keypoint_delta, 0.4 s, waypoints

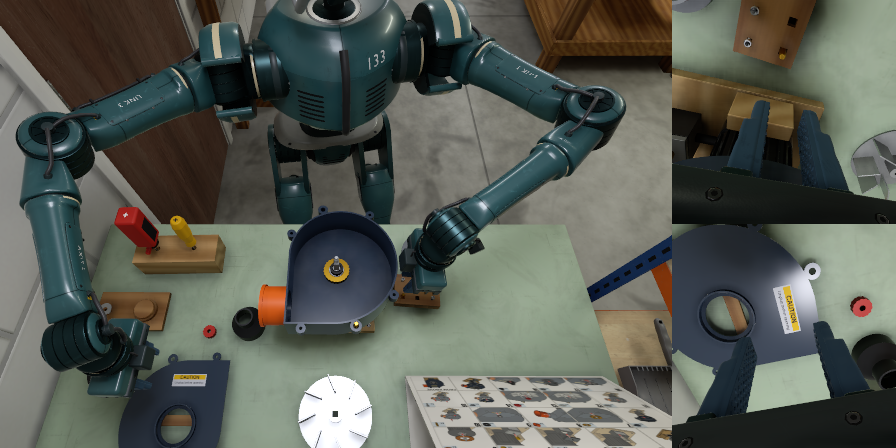R -339 713 115, 0 100 0, 1 0 100, 46. L 143 730 285, -17 99 0, 1 0 -100, 24. Base. Camera 1635, -1 87 50, 100 1 0

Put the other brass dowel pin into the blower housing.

R500500500 L513603507497500501498500501 B500500500
